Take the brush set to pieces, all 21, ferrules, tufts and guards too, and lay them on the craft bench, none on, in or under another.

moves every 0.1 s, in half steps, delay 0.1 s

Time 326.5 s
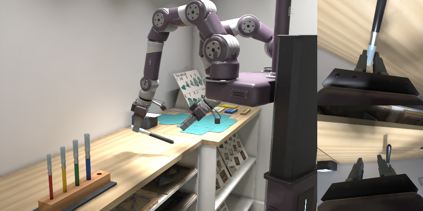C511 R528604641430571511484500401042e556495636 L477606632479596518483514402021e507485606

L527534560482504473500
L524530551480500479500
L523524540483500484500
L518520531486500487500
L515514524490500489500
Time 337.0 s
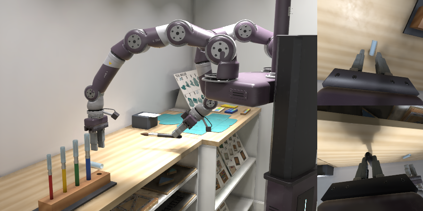C511 R518613642430571511484500401016e554504636 L440610592503600498453499412034e483499583

L557484567502488499500
L564494575503486501500
L567498578501486502500
L569498577501488502500
L569498577501488502500
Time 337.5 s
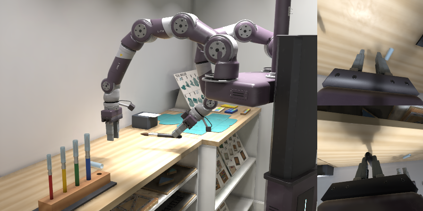C511 R518613642430571511484500401016e554504636 L455608611502600498464499407034e491492596

L568500575503486501500
L567498578503486501500
L565498579501488502500
L563498578501488502500
L558496573504488503500
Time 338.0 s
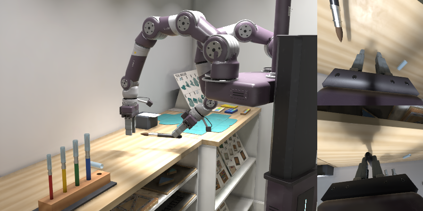C511 R518613642430571511484500401016e554504636 L472608632500600499475499403034e502491610

L551496564503490501500
L544498554503492501500
L535502541503492501500
L526504529
L515512517500498500500
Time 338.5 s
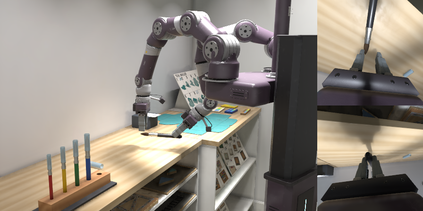C511 R518613642430571511484500401016e554504636 L483608646498600500483500401034e509492618

L508520507
L505524502
L504524498
L502518499
L502512499
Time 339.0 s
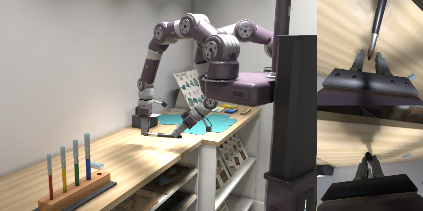C511 R518613642430571511484500401016e554504636 L485614647499600500484500401034e509497620

hold
L504500498
hold
hold
L502498499500500500495
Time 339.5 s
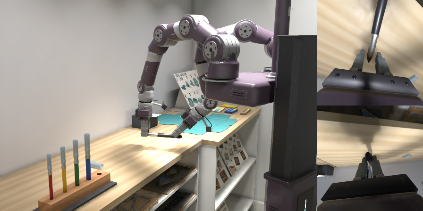C511 R518613642430571511484500401016e554504636 L485615647498600500484500401034e509498620

hold
L502498499500500500495
hold
L503498501500500500495
hold
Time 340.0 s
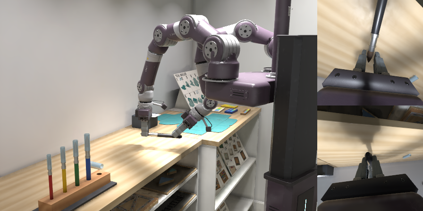C511 R518613642430571511484500401016e554504636 L484615647499600500484500401019e509498620

L504498498501500502495
hold
L504498498500500500495
hold
hold
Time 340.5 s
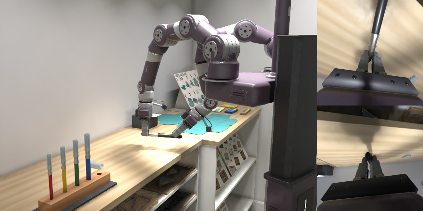C511 R518613642430571511484500401016e554504636 L485615647498600501484500401015e509498620

L500498500
L498498501
L498498501
L497498499
L494496501
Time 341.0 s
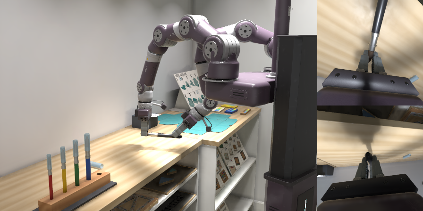C511 R518613642430571511484500401016e554504636 L484615648498600500484500401015e509498619

L492496502
L489498501
L488498502
L488498502
L492498502
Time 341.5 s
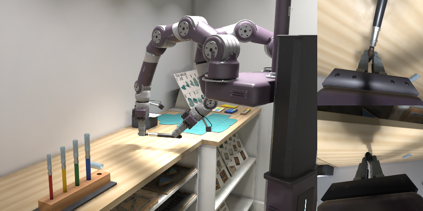C511 R518613642430571511484500401016e554504636 L480615648498600500484500401015e507500619

L496498502
hold
hold
hold
L499496494
L496496484500502500500
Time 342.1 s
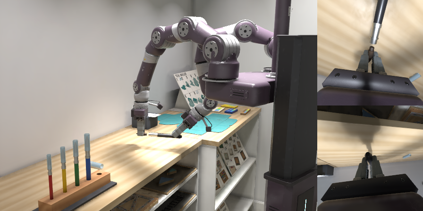C511 R518613642430571511484500401016e554504636 L479615648498600500484500401015e507500619

L491496469500504500500
L486498455500506500500
L481500438500508500500
L476500423500510500500
L474498410497512499500
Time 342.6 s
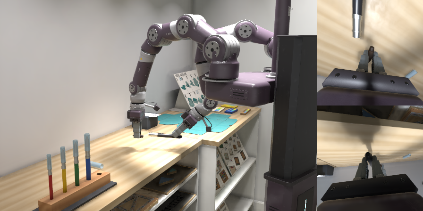C511 R518613642430571511484500401016e554504636 L474615634499600501477501403015e501497611

L471496405497514499500
L470496403498514501500
L467496402498514501500
L467498402498514501500
L467502402497514499500
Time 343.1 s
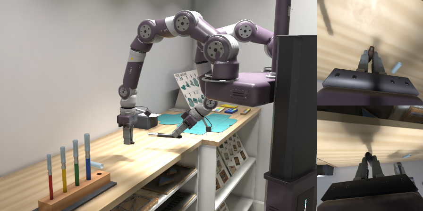C511 R518613642430571511484500401016e554504636 L465615609499600501465501406015e492494595

L467506407497514499500
L468510408498514501500
L469514415498512501500
L473518422498510501500
L477522433498510501500
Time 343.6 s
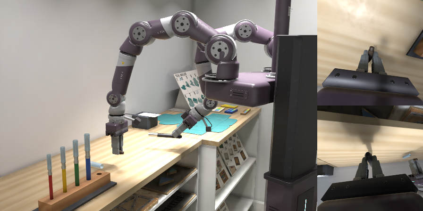C511 R518613642430571511484500401016e554504636 L457619586500600501454501411015e485498579

L481528447498508501500
L488532463498506501500
L495534478
L499530489
L501526497
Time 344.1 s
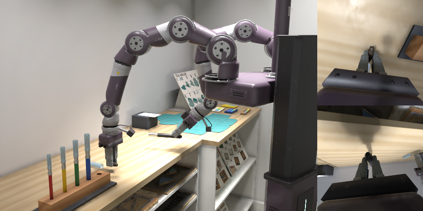C511 R518613642430571511484500401016e554504636 L454627577500600500450500413015e483506573

L502520499
L503516501
L503508501
L503504501
hold
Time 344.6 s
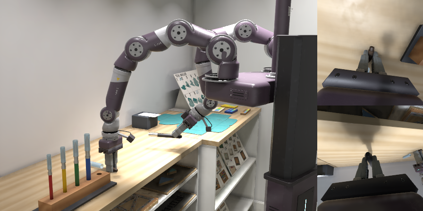C511 R518613642430571511484500401016e554504636 L453631577500600500450500413015e483510573

hold
L502502499500500500514
L502502499500500500512
hold
hold
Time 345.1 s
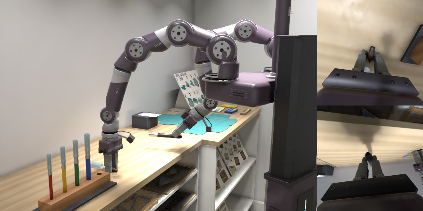C511 R518614642430571511484500401016e554504636 L453632577500600500450500413027e482511573

L504496500
hold
hold
hold
L502496499
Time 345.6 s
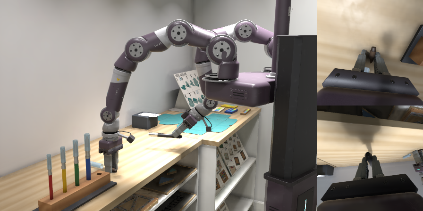C511 R518613642430571511484500401016e554504636 L453632577500600500450500413027e483511573

L504488498
L504478498
L504462498
L504448498
L505440502
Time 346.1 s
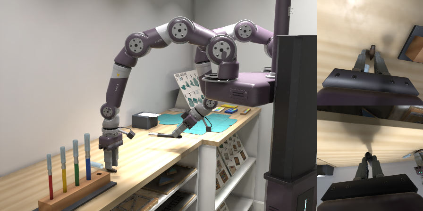C511 R518613642430571511484500401016e554504636 L454625576500600500450500413027e483504573

L510438511500498500509
L518438527500496500500
L526440541502494499500
L535454554502492499500
L541472567500490500500
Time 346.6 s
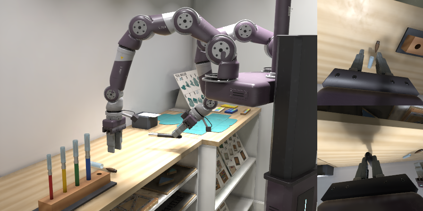C511 R518613642430571511484500401016e554504636 L458610584499600500454500411036e488489578

L548488579500488500500
L553494585502488499500
L557498588502488499500
L558496590500486500500
L559498591500486500500
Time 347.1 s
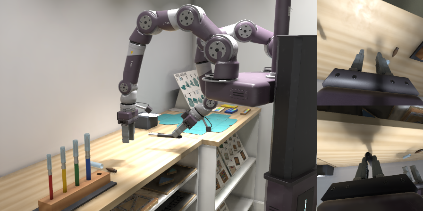C511 R518613642430571511484500401016e554504636 L471608606499600500465499406036e496486595

L558500590502488499500
L559500591502488499500
L559500591502486499500
L558500590502486499500
L553498585503488501500
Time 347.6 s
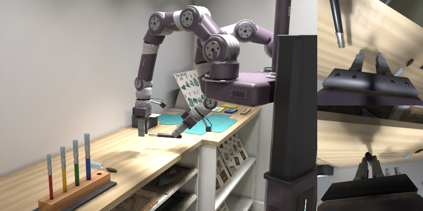C511 R518613642430571511484500401016e554504636 L486609630499600499476499403036e507487611

L548498574503490501500
L539498563502490499500
L531500547502492499500
L521504532
L514514518502498499500
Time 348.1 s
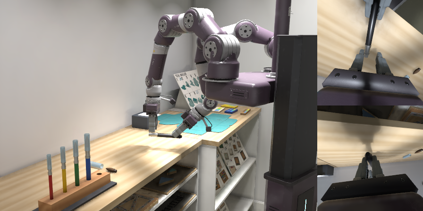C511 R518613642430571511484500401016e554504636 L495609645498600500483499401036e515489620

L506520508
L503524501
L502524499
L502518499
L502510499
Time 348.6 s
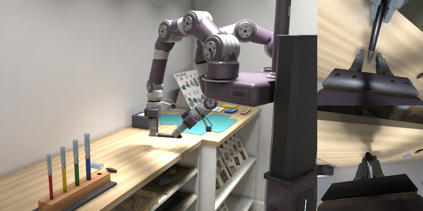C511 R518613642430571511484500401016e554504636 L495615646499600500484500401036e514495621

hold
hold
L502498499501500502495
hold
L504498498500500500495
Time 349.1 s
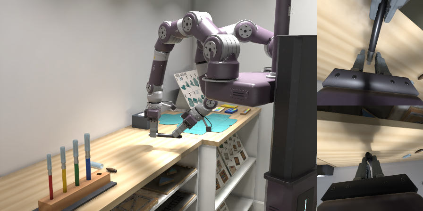C511 R518613642430571511484500401016e554504636 L495616646498600501484500401031e514495621

hold
L502498499500500500495
hold
L502498499500500500495
hold
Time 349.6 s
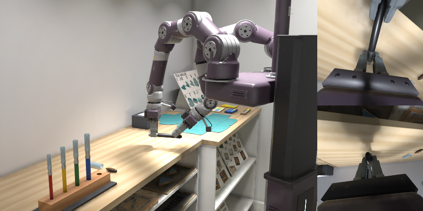C511 R518613642430571511484500401016e554504636 L495616646498600501484500401020e514495621

L502498499500500500495
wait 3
L500498500
L496498500
L494498501
L490498503
L488498502
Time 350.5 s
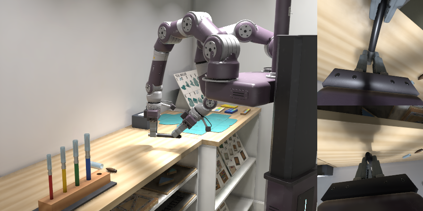C511 R518613642430571511484500401016e554504636 L494616646499600500484500401020e513496621

L484496504
L482496505
L485498501
L487498500
L488498502
